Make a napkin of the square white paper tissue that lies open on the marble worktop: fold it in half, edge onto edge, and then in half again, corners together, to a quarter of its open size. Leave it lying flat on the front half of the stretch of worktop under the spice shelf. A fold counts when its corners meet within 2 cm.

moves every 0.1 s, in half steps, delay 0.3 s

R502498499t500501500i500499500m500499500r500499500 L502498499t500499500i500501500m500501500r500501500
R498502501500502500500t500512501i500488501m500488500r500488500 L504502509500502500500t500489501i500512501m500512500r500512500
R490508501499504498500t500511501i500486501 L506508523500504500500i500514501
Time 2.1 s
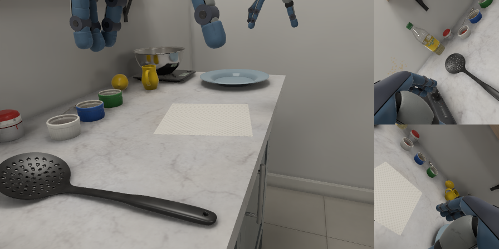C522 R550513429500600500408500538080t513490603i518589604m503590605r489590602e614428362 L491507309500600500592500461081t513510603i518411604m503411605r489410602e588428292

R478516504497506495500t500514501i500487501m500488500r500489500 L509516543500506500500t500486501i500513501m500512500r500512500
R469522508496508493500t500512500i500489500m500488500r500489500 L512524563500508500500t500488500i500511500m500512500r500512500
R462528512496508491500t500512500i500489500m500488500r500488500 L516532578500508500500t500488500i500511500m500512500r500512500
R457532511495508489500t500511500i500490500m500488500r500488500 L517536589500508500500t500489500i500510500m500512500r500512500
R455534512495506489500t500505500i500498500m500499500r500494500 L518538592500506500500t500494500i500502500m500501500r500506500
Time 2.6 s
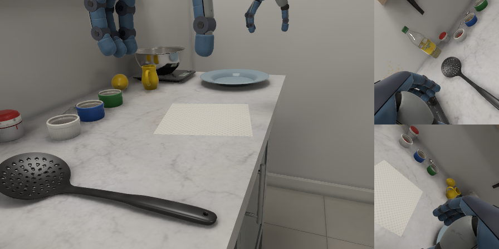C522 R547515430503600498409503542060t513503605i518574606m503577605r490577602e611428363 L492510316500600500591500458060t513497605i518426606m503424605r489423602e587428292

R455536512495504489500t501519496i500491498m500495498r500495500 L518538594t501481497i500509499m500505499r500504500
R457538511495502489500t500501500i500497500m500499500 L518540594t500499500i500502500m500501500r500502500
R459538511496500491500t501514497i500488498m500493499 L518540594t501487497i500511498m500507499
R461538510496498493500t500494502i500502501m500498501 L517540591t499506501i500498500m500502500
R463538510t500495501 L516540587
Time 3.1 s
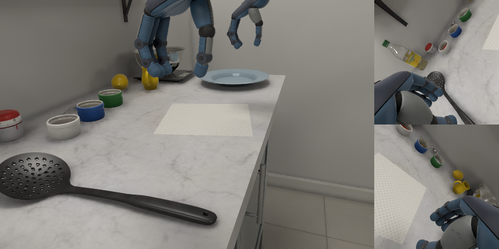C522 R535525433513599493412515546029t513521604i518561605m503565605r490564602e598430373 L496520340500600499589499454030t513479604i518439605m503435605r490436602e581428298

R463538510499498498500 L516542585502498501500
R465538509500496500500 L516542585502494501500
R467542509501492502500 L516546587500492500500
R470544510503490505500 L517548589500490500500
R469546508504488507500 L516552585500488500500
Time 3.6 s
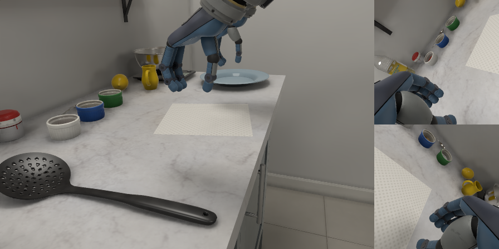C522 R525535436518598491413521544032t513517605i518561606m503562605r490562602e584436381 L501532364500600500589500455032t512483605i518438605m503438605r490437602e573431313

R472546505504486509500 L515554581501484502500
R476544504503482512500 L512554571501482502500
R485538504504480514500 L511548559500480500500
R490530503504478515500 L509540543502478499500
R496522499505478517500 L508532529502478499500
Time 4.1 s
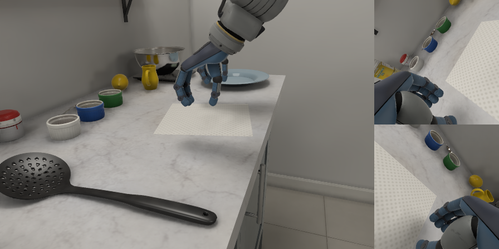C522 R517547438515599495408516536032t513517605i518562606m503562605r490562602e578443391 L504544385500600500593500464033t512483605i518438605m503438605r490437602e577441341

R498512501505480517500 L505520517501482502500e511528532
L502508508501490502500
L502502501500496500500
hold
R501498498 L501498498
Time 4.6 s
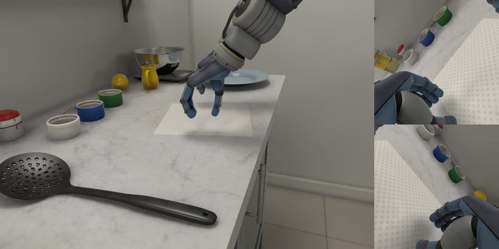C522 R513555440501600500401501517032t513517605i518562606m503562605r490562602e589449410 L506555396500600500598500482033t512483605i518438605m503438605r490437602e582452357

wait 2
R501496496 L501496496
R503496495 L503494495
hold
L501498498
hold
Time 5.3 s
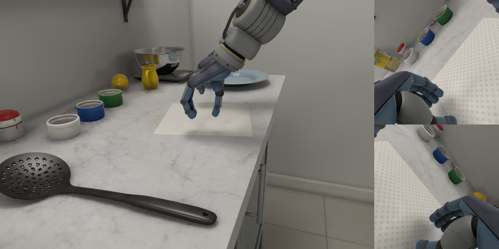C522 R513555439500600500401500517032t513517605i518562606m503562605r490562602e590450412 L506555396500600500599500483033t512483605i518438605m503438605r490437602e582453357

R499500498 L501500498
R498516499 L499516498
R497534497 L495536497
R498540499 L497542497
R499532498 L499534498
R502520499 L502522499
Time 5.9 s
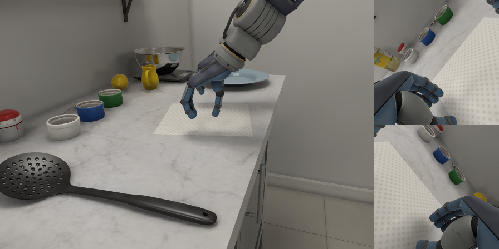C522 R513556439500600500401500517032t513517605i518562606m503562605r490562602e590451413 L506556396500600500599500483033t512483605i518438605m503438605r490437602e582453358

R502514499 L502512499
L501506498
R501502498 Lt501500500
Ri500501500
R501502498500498500500
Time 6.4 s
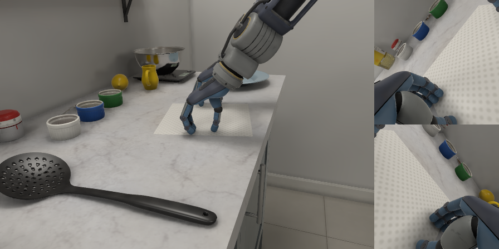C522 R513564439500600500401500517032t513517605i518562606m503562605r490562602e591457420 L505564396500600500599500483033t512483605i518438605m503438605r490437602e581459363

hold
Rt500504500i500496500m500497500r500496500 Lt501496500i500503500m500503500r500504500
Rt500505500i500495500m500495500r500494500 Lt501495500i500504500m500504500r500505500
Rt500506500i500494500m500495500 Li500505500m500504500r500505500
Rt500505500i500494500m500495500r500494500 Lt500495500i500505500m500504500r500505500
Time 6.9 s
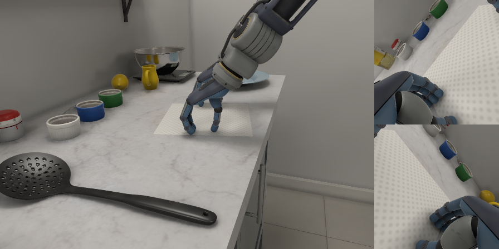C522 R512564439500600500401500516032t513516605i518561605m503562605r490562602e591457420 L505564396500600500599500483033t512484604i518438605m503438605r490437602e581459363

Rt500505500i500494500m500495500r500494500 Lt500495500i500504500m500504500r500505500
Rt500505500i500494500m500495500r500494500 Lt500495500i500505500m500504500r500505500
Rt500505500i500494500m500495500r500494500 L501504498t500494500i500505500m500504500r500505500
Rt500505500i500494500m500495500r500494500 Lt500493499i500505500m500504500r500505500
Rt500506500i500494500m500495500r500494500 Lt501492499i500505500m500504500r500506500
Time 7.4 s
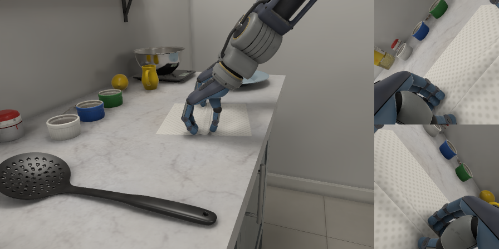C522 R512564439500600500401500516020t513522605i518554606m503555605r490554602e591457420 L505564396500600500599500483025t512481605i518444605m504444605r490445602e581459363

Rt500506500i500493500m500495500r500494500 Lt501492499i500505500m500504500r500506500
Rt500506500i500493499m500495500r500494500 Li500505500m500504500r500506500
Rt500506500i500493499m500495500r500494499 Lt500496500i500505500m500504500r500506500
Rt500507499i500495498m500495499r500495499 Lt500496500i500505500m500504500r500506500
Rt500508500m500494500 Lt500496500i500505499m500504500r500506500
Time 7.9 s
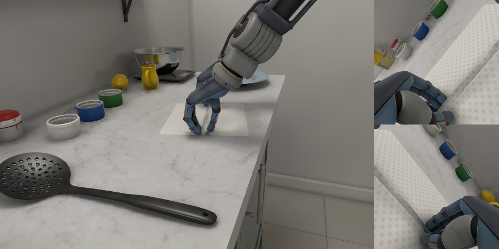C522 R512564439500600500401500516005t513528605i518546606m503547605r489545603e591457420 L505564396500600500599500483012t512475604i518451605m504450605r489453602e581459363

Rt500505499m500499500 Lt500495500i500505499m500505500
Rt501511497i499496499m500498499 Lt500495500i500504499m500505500
Rt501514495i499496498m500496498 Lt500495500m500505500
Li500504499m500505500
Ri500496498 Lt500493498i499503499m500501499
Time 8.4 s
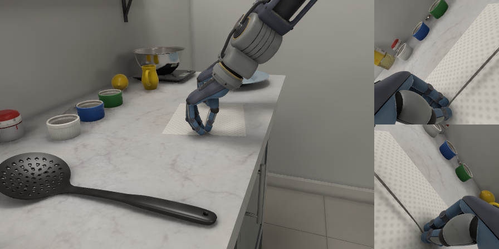C522 R512564439500600500401500516000t512531606i518538604m503541606r489539602e590457420 L505564396500600500599500483000t513470605i518458605m504456605r489461603e581459363

Lt501489497i499506498m500502499
Li499506498
hold
Lm500502499
Lt501489497
hold
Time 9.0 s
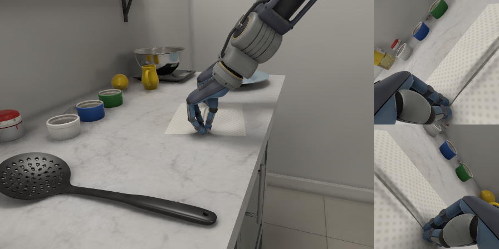C522 R512564439500600500401500516000t512534605i518539604m503541606r489538602e590457420 L505564396500600500599500483000t513469606i518458605m503461605r489462603e581459363

Li499507497
Lt501488496
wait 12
R499496502 L498496501
R496486509 L493486504
R496470516500508500500 L483470513501506502500
R499456519500518500500t502511497 L473456522500516500500
R497446521501522502500 L466448529501522502500
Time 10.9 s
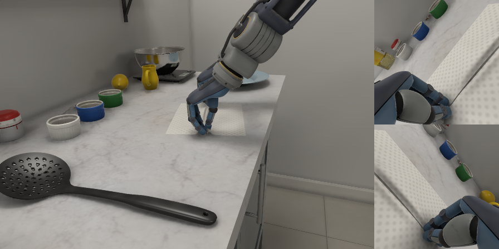C522 R512564439500600500401500516000t512534605i518539604m502541606r489538602e590457420 L505564396500600500599500483000t512468605i518457606m503461605r489462603e581458363

R494444524501522504500m501496498 L461446533501522504500
R491444529504522507500 L460446537502522508500
R490446532505522513500 L457446540505522511500
R488452534506522515500 L456452547508522514500
R485460537506522515500 L452460552508522516500
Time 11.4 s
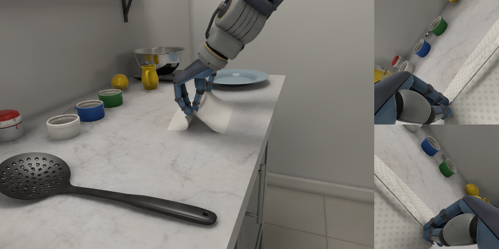C522 R511553445499600500405499530000t512534605i518539604m502541606r489538602e587450410 L498553403499600500595501470000t513468605i518457606m503461605r489462603e572453356

R481468538508522514500 L450468554508522516500
R480476540508522516500e525522539 L449474557508522514500t501490497
R476480543510522516500e523530548 L448482561510522514500
R475486546510522514500e512534546 L446488562510522514500
R481492530506514509500 L464492543507516511500
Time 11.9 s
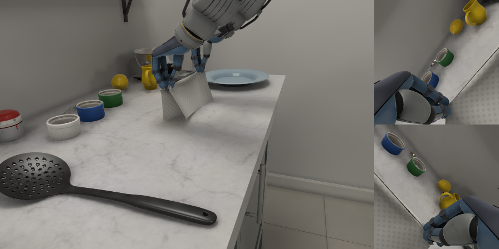C522 R507542454489599506412487546000t512534605i518539604m503542606r489538602e591448410 L486542415488599506588513454000t512467605i518457606m503461605r489462603e564454354

R493496512 L486496516
hold
R501498498501500502500
hold
hold
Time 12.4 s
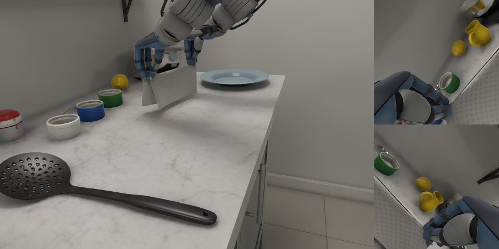C522 R501539464480597515423475559000t512534605i518539604m503542606r489538602e594454418 L474539429480597515577526441000t512467605i518457606m503461605r489462603e554460356

hold
hold
hold
hold
hold
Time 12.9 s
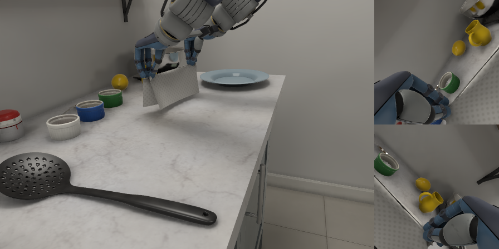C522 R501539464479597516423474559000t512534605i518539604m503542606r489538602e594454418 L474539429479597516576526441000t512467605i518457606m503461605r489462603e554460356

hold
hold
hold
hold
hold
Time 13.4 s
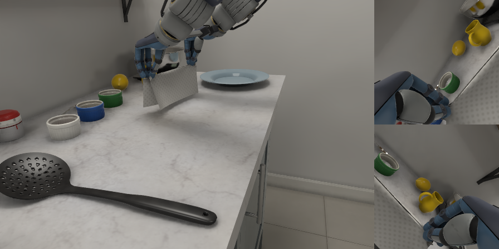C522 R501539464479597516424474559000t512534605i518539604m503542606r489538602e594454418 L474539429479597516577526441000t512467605i518457606m503461605r489462603e554460356

hold
hold
hold
hold
hold
hold
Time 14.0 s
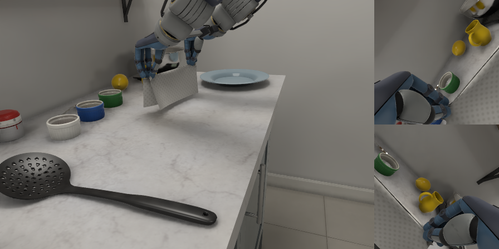C522 R501539464479597516424474559000t512534605i518539604m503542606r489538602e594454418 L474539429479597516577526441000t512467605i518457606m503461605r489462603e554460356

hold
hold
hold
hold
hold
R521510486508500508500 L519506487509500510500e548504527
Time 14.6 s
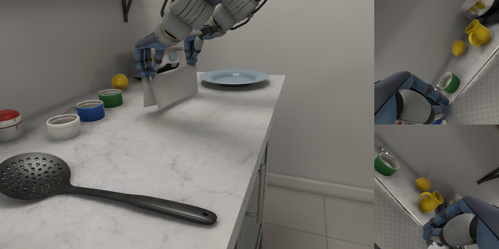C522 R501539464479597516424474559000t512534605i518539604m503542606r489538602e594454418 L474539429479597516577526441000t512467605i518457606m503461605r489462603e554460356

R540516473517500518500 L538514471516500521500
R556514463520500528500 L554514461520500528500
R560516451520500528500e595568562 L560518451522500527500
R563528448519500526500 L565528450519500526500
R562538451519500524500 L564536450517500525500
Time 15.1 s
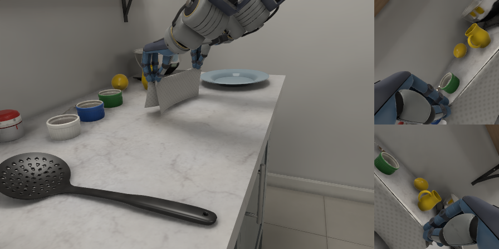C522 R506541461471593523426463556000t512535605i518539604m503542606r489538602e604459425 L479541426471593523573537443000t512467605i518457606m503461605r489462603e564461361

R558546454516500523500 L558546454516498523500
R553550457514500521500 L551552458515498519500
R545550466513498517500e534596535 L544550464513500517500
R536548472512498515500 L536546470510500516500e520560530
R529540478509500510500 L527540478507500511500e512548522
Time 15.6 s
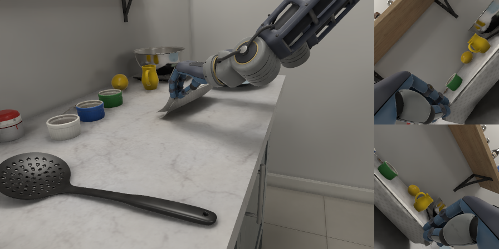C522 R520549450453580537436441549000t512535605i518539604m503542606r489538602e623478438 L493549415453580536564559451000t512466605i518457606m503461605r489462603e587471372

R520530482503500505500 L521530484505500505500e499528511
R512516491 L513518493e493510504
L505504495e496502501
R501498498 Le498500501
hold
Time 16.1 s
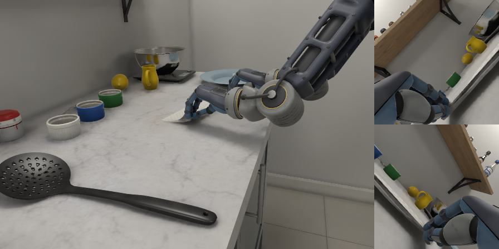C522 R528560443444571543444430543000t511535605i518539604m503542606r489538602e629498444 L501560408444571543556571457000t512466605i518457606m503461605r489462603e593484379

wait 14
Ri499495498m501496498 Lr500499500
Rt502503498i500501500m500502499r499506501 Lt501498498i500501499m500496500r499494500
R503498497t501491500i501512502m500512500r499513501 Lt501509500i500490501m499487501r499484501
Rt501482499i501522501m500518499r499519501 Lt501517500i499487500m499482501r500479500
Ri500517501m500515500r500518500 L503498497t500517501i500482500m500482501r500485500
Ri499513499m500511499r501511499 Lt500511500m501488500r501492499
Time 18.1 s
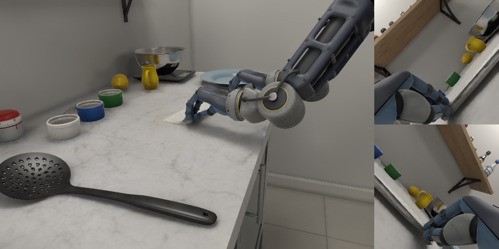C522 R528560443444571543444430543000t512535605i518540605m503542606r489539602e630499445 L501560408444571543556570457000t512466605i518457606m503460605r489461602e592484379

Rr501507499 Lr501494499
Rt500498500r501503500
Rt500498500i499501500 Lt500503500r500497500
hold
Lt500503500
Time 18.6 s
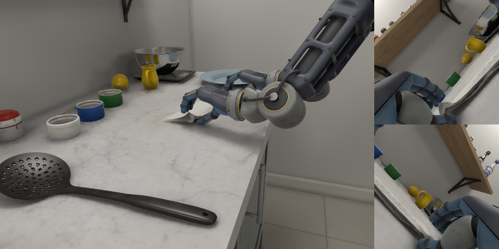C522 R529560443444571543444430543030t513518604i518561605m503561605r489561602e630499445 L502560407444571543556570457030t513482605i518439605m503439606r489441602e593484379

R503498497t500498500 L503498497
R509496494t500498501 L509496494t500503500
R517490487t500497501 L515490488t500503500
R520482482502498501500 L520484482t500503500
R515476486502484501500t501500500 L518476483498504499500t500501500
R508472490500468500500t500501499 L512472484493508496500t500499500
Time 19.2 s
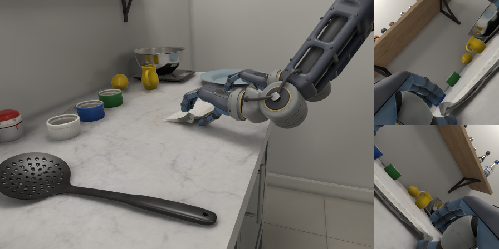C522 R530560442444571543444430543033t513517604i517562605m503562605r490563602e630499444 L503560407444571543556570457033t513483604i518438605m503438606r489437602e593484379

R500470492498456499500 L505466480490510492500
R491468488497448497500t500501500e561472472 L500462475489512490500
R481470484498442494500e557498481 L497460472489514488500t500499500
R475474484499442490500e544530493 L496464470489514488500
R474482486499448488500e534558505 L494468470491512490500
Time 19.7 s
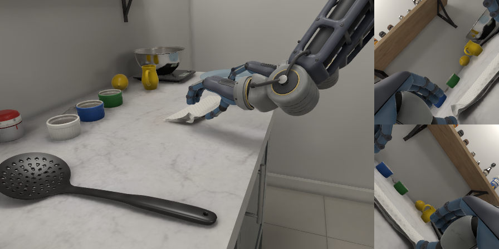C522 R531554439435571527435430528033t513516604i517562605m503562605r490563602e640490440 L506553402450575542556566450034t513484604i518438605m503438606r489437602e593475374

R473488491498454486500e529602515 L493472473492512492500
R471492493502458483500e509642520 L491474473492512492500
R469496494505456478500e479636524 L490474470489512490500e485478475
R467494486506448474500e439590526 L487472466489512490500e472456456
R463496485510444468500 L488472468489512490500
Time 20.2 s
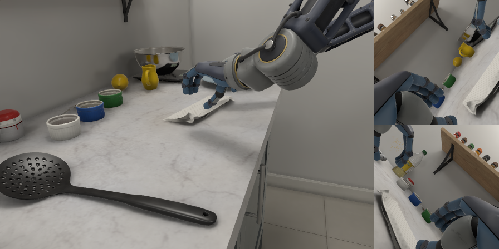C522 R524549435438578496422438494033t513517605i517562605m503562605r490562602e650500439 L504546395462583540555555437033t513484604i518438605m503438606r489437602e586460364

R461502483516444465500 L485472465489512490500
R461504485523446461500 L485474467489514488500
R462504487527448462500 L485474467489512490500
R468506488528456466500 L486478471490510492500
R475506490526464473500 L490482476492508494500
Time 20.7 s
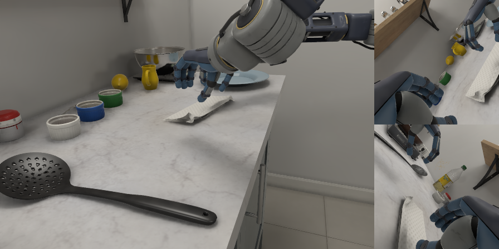C522 R516550432464591481420459456033t513517605i517562605m503562605r490562602e633519446 L501540388472589535552545427033t513484604i518438605m503438606r489437602e578449352

R483504492524474479500 L493488481495506495500
R490504494517482485500 L497492488497504497500
R495502497509492494500 L498496494
hold
L501498498
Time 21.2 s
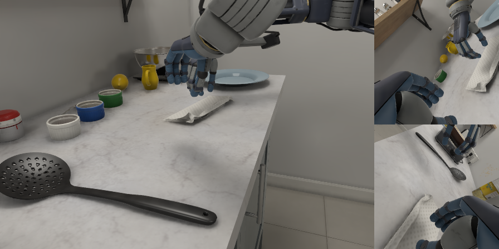C522 R509552430498600498437497422033t513517605i517562605m503562605r490562602e606505447 L498535381482594530548535420033t513484604i518438605m503438606r489437602e573443342

hold
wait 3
L504498501
R504498499 L504498501500502500500
hold
R502498499
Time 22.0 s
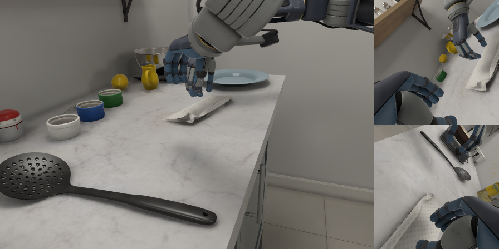C522 R508553430500600500439500421033t513517605i517562605m503562605r490562602e603504446 L497535380482594530548534419033t513484604i518438605m503438606r489437602e572442341

hold
R501510496500498500500
R503526489502496499500e497522503
R503538489502494499500
R504540491500494500500
R503534495500494500500
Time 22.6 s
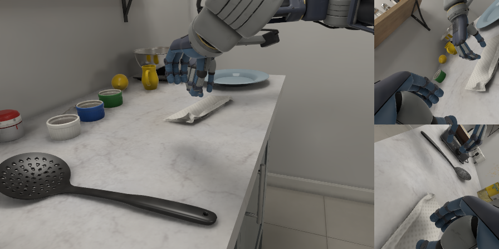C522 R509553430500600500439500421033t513517605i517562605m503562605r490562602e603504446 L498535381483594530547534419033t513484604i518438605m503438606r489437602e572442341

R501524496
R501516498500498500500
R502512499
R502506499
hold
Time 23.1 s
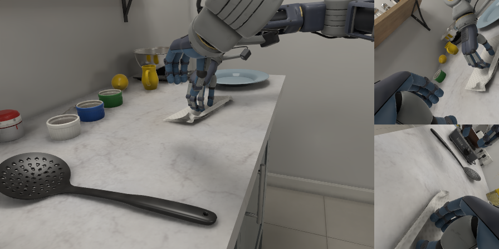C522 R509562429500600500443500418033t513517605i517562605m503562605r490562602e602510447 L498535381483594530547534419033t513484604i518438605m503438606r489437602e572442341

hold
Rt499500500
Rt499503500i500497500m501497500r500496500
Rt500505500i500496500m501496500r500495500
R502502499i500496500m500496500r500495500
Rt500505500i500496500m500496500r500495500
Rt500505500i500496500m500496500r500495500
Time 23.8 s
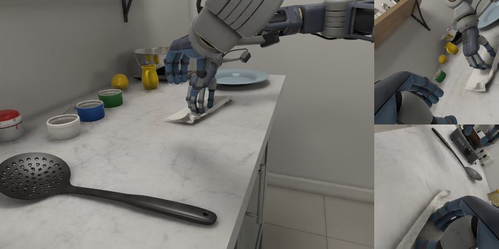C522 R509564429500600500443500418032t513517605i517562605m503562605r490562602e602511447 L498535380483594530547534419033t513484604i518438605m503438606r489437602e572442342

Rt500505500i500496500m500496500r500495500
Rt500505500i500495500m500496500r500495500
Rt500505500i500496500m500496500r500495500
Rt500505500i500495500m500496500r500494500
Rt500505500i500495500m500496500r500494500 Lt505497501i500496500m500498500
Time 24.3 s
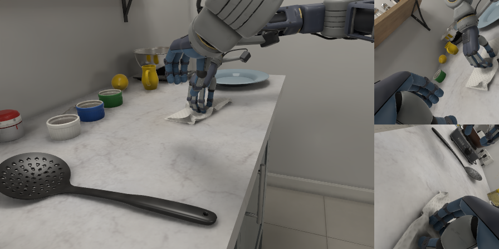C522 R509564429500600500443500418020t513522605i517556605m504555605r490554602e602511447 L498535380483594530547534419033t513484604i518438605m503438606r489437602e572442342

Rt500506500i500495500m500496500r500494500 Lt525486498i501484500m500489502r500495501
Rt500506500i500495500m500496500r500494500 Lt541468487i502462491m500467501r499484501
Rt500506500i500495500m500496500r500494500 Lt539452473i503454482m500449492r497458493
Rt500506499i500495500m500496500r500495499 Lt517446463i503460478m500450483r496449481
Rt500507499i500494499m500495500 Lt492455468i502480486m500464478r497464484
